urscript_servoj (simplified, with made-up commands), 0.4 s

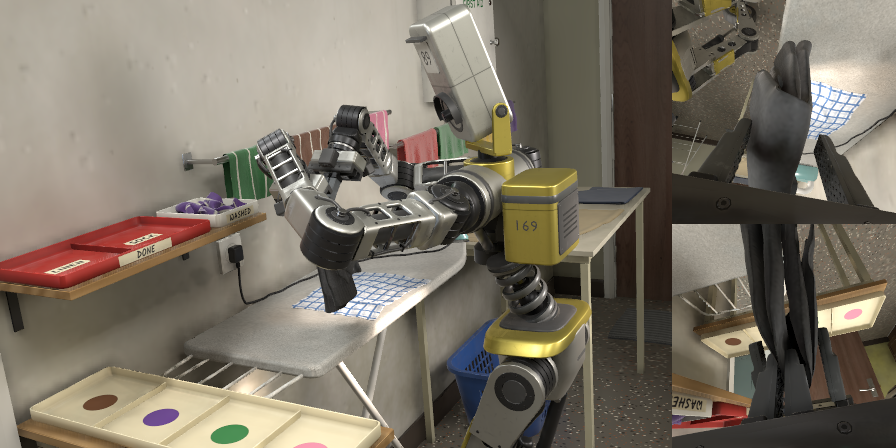R joints 84 -14 -52 92 74 -91 10, 318 219 1178, 5 64 -77, -100 4 -3, 4. L joints 125 82 -96 119 134 -90 136, 314 243 1148, 0 -55 -84, 100 0 0, 60. Torso joints 419. Base. Camera -568 1483 1513, 55 -80 -24, -84 -54 -10
right: servoj([1.4709, -0.2383, -0.9048, 1.6081, 1.2983, -1.5831, 0.1742])
right: rq_move(246)
left: servoj([2.1822, 1.4316, -1.6701, 2.0776, 2.3315, -1.5627, 2.3692])
left: rq_move(116)
set_torso([0.419])
set_base([0.000, 0.000, 0.0000])

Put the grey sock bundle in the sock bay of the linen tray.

right: servoj([1.4706, -0.2385, -0.9040, 1.6073, 1.2996, -1.5833, 0.1746])
right: rq_move(255)
left: rq_move(174)
set_base([0.000, 0.000, -0.0005])
